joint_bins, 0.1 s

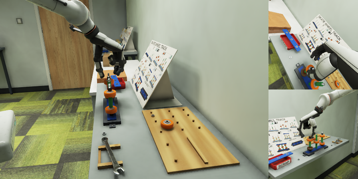R joints -1 0 115 0 34 -23, 615 45 955, 0 -1 -100, 99 15 0, 57, tips 21 27 177, 34 106 178, 9 105 178, -14 57 94, -31 56 85. Torso joints 406. Base. Camera 313 -785 1192, 43 83 -35, 88 -47 -2

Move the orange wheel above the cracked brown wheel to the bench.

131 129 130 134 127 120 107 128 128 128 128 128 128 128 128 128 128 128 128 128 128 128 128 128 128 128
